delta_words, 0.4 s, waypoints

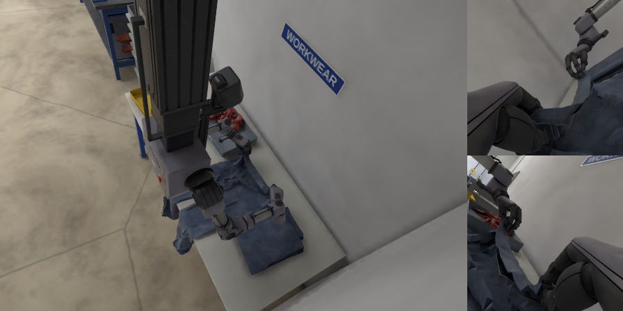R 462 1513 821, 3 82 57, 4 -57 82, 0, tips 11 43 123, 21 50 126, 5 58 124, -11 49 122, -29 50 109. L 316 1512 1081, 48 82 -31, -69 57 44, 0, tips 12 -50 122, 22 -63 125, 5 -64 126, -12 -57 121, -30 -58 109. Base. Camera 2415, 13 81 57, 99 -16 0

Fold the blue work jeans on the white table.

R down 6 tipaway 0t509531482i498478489m500495497r500501500l500500500 L down 6 away 1t508472483i498520492m500512495r500500500l500499500 B500500500
